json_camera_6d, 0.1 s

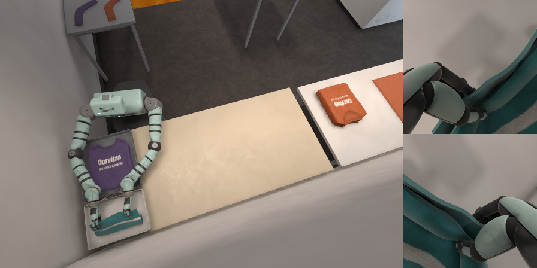R -630 562 1188, 13 91 39, 15 37 -92, 11, tips 13 29 103, 18 52 105, 3 52 104. L -456 512 1211, 9 92 39, -12 -38 92, 6, tips 13 -24 106, 20 -42 105, 3 -42 105. Base. Camera 1430, 3 -34 -94
{"right": {"position": [-0.630, 0.562, 1.188], "rotation": [0.980, -0.179, 0.091, 0.153, 0.371, -0.916], "gripper": 0.011, "thumb": [0.013, 0.029, 0.103], "index": [0.018, 0.052, 0.105], "middle": [0.003, 0.052, 0.104]}, "left": {"position": [-0.456, 0.512, 1.211], "rotation": [-0.989, 0.126, -0.076, -0.119, -0.381, 0.917], "gripper": 0.006, "thumb": [0.013, -0.024, 0.106], "index": [0.020, -0.042, 0.105], "middle": [0.003, -0.042, 0.105]}, "base": [0.000, 0.000, 0.000]}

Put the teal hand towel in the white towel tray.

{"right": {"position": [-0.634, 0.556, 1.203], "rotation": [0.978, -0.187, 0.094, 0.168, 0.435, -0.885], "gripper": 0.000, "thumb": [0.014, 0.041, 0.099], "index": [0.018, 0.043, 0.102], "middle": [0.003, 0.050, 0.103]}, "left": {"position": [-0.460, 0.506, 1.226], "rotation": [-0.986, 0.145, -0.079, -0.136, -0.438, 0.888], "gripper": 0.000, "thumb": [0.015, -0.048, 0.098], "index": [0.017, -0.031, 0.100], "middle": [0.004, -0.038, 0.102]}, "base": [0.000, 0.000, 0.000]}
